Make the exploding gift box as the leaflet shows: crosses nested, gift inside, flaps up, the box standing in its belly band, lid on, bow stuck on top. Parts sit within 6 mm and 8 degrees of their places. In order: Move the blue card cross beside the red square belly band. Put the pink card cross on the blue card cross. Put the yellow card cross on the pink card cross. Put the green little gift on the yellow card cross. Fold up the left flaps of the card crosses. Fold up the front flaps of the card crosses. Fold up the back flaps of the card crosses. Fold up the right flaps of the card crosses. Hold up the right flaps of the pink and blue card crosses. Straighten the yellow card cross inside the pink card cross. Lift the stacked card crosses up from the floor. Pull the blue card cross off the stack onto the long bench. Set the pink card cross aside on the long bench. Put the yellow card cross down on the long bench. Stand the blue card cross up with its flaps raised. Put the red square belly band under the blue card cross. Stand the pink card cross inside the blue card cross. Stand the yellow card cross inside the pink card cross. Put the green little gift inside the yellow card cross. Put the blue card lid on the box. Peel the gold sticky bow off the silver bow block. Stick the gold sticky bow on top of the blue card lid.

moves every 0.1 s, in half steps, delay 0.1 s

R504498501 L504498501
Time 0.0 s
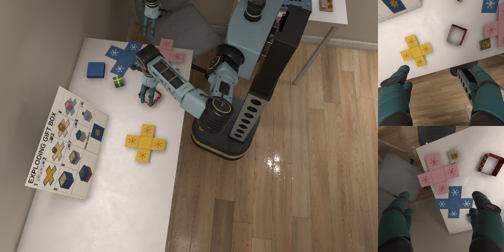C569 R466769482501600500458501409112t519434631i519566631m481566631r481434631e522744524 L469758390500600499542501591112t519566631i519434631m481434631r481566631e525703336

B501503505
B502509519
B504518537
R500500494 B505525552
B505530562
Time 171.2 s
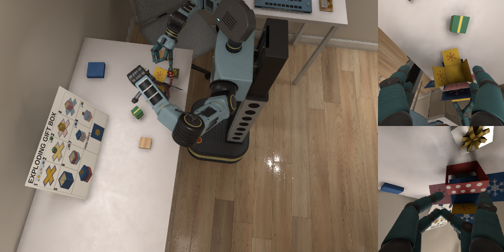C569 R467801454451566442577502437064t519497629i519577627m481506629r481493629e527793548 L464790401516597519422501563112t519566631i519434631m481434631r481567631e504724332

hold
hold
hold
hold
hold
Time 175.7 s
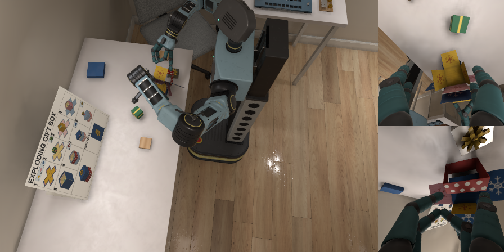C569 R467801454451566442577502437064t519497629i519577627m481506629r481493629e527793548 L464790401516597519422501563112t519566631i519434631m481434631r481567631e504724332

hold
hold
hold
hold
hold
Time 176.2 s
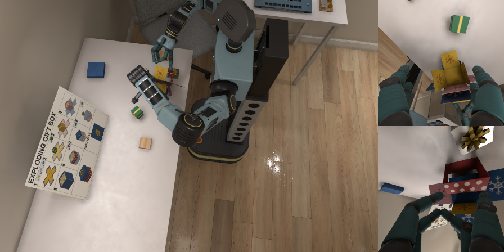C569 R467801454451566442577502437064t519497629i519577627m481506629r481493629e527793548 L464790401516597519422501563112t519566631i519434631m481434631r481567631e504724332

hold
hold
hold
hold
hold
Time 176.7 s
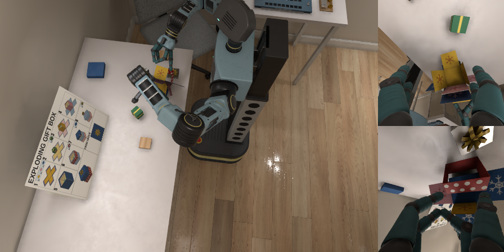C569 R467801454451566442577502437064t519497629i519577627m481506629r481493629e527793548 L464790401516597519422501563112t519566631i519434631m481434631r481567631e504724332

hold
hold
hold
hold
hold
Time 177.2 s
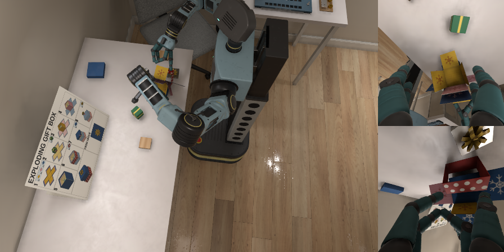C569 R467801454451566442577502437064t519497629i519577627m481506629r481493629e527793548 L464790401516597519422501563112t519566631i519434631m481434631r481567631e504724332

hold
hold
hold
hold
hold
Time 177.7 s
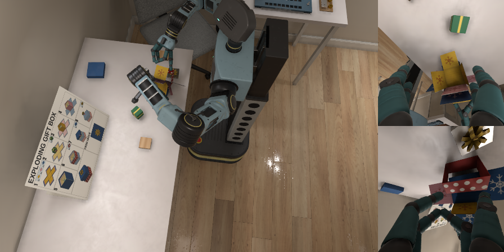C569 R467801454451566442577502437064t519497629i519577627m481506629r481493629e527793548 L464790401516597519422501563112t519566631i519434631m481434631r481567631e504724332

hold
hold
hold
hold
hold
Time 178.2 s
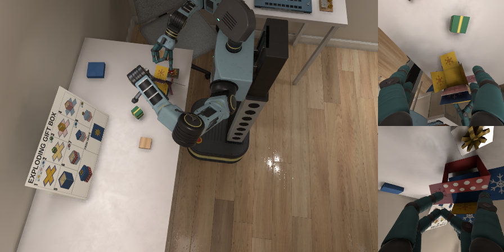C569 R467801454451566442577502437064t519497629i519577627m481506629r481493629e527793548 L464790401516597519422501563112t519566631i519434631m481434631r481567631e504724332

hold
hold
hold
hold
hold
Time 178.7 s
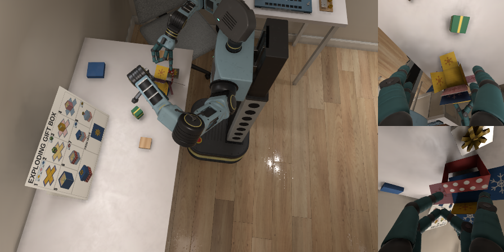C569 R467801454451566442577502437064t519497629i519577627m481506629r481493629e527793548 L464790401516597519422501563112t519566631i519434631m481434631r481567631e504724332

hold
hold
hold
hold
hold
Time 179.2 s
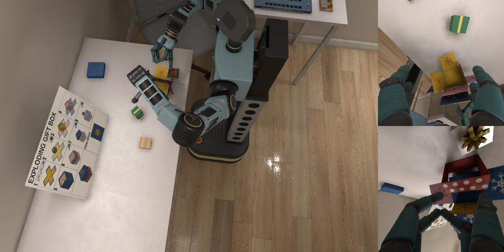C569 R467801454451566442577502437064t519497629i519577627m481506629r481493629e527793548 L464790401516597519422501563112t519566631i519434631m481434631r481567631e504724332

hold
hold
hold
hold
hold
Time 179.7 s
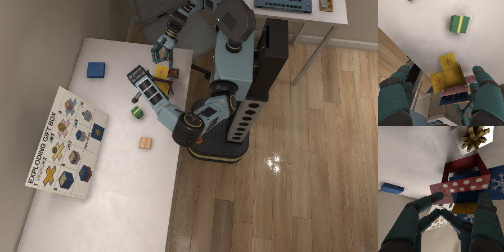C569 R467801454451566442577502437064t519497629i519577627m481506629r481493629e527793548 L464790401516597519422501563112t519566631i519434631m481434631r481567631e504724332

hold
hold
hold
hold
hold
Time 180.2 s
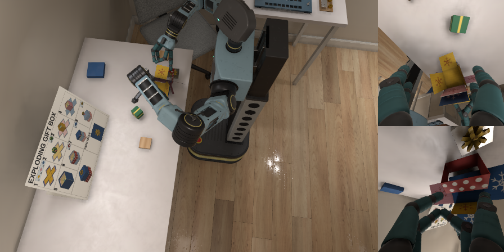C569 R467801454451566442577502437064t519497629i519577627m481506629r481493629e527793548 L464790401516597519422501563112t519566631i519434631m481434631r481567631e504724332

hold
hold
hold
hold
hold
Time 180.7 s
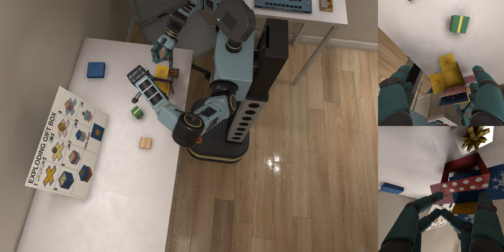C569 R467801454451566442577502437064t519497629i519577627m481506629r481493629e527793548 L464790401516597519422501563112t519566631i519434631m481434631r481567631e504724332

hold
hold
hold
hold
hold
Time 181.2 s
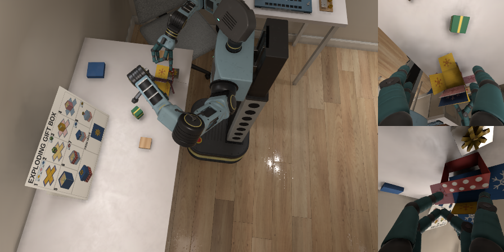C569 R467801454451566442577502437064t519497629i519577627m481506629r481493629e527793548 L464790401516597519422501563112t519566631i519434631m481434631r481567631e504724332

hold
hold
hold
hold
hold
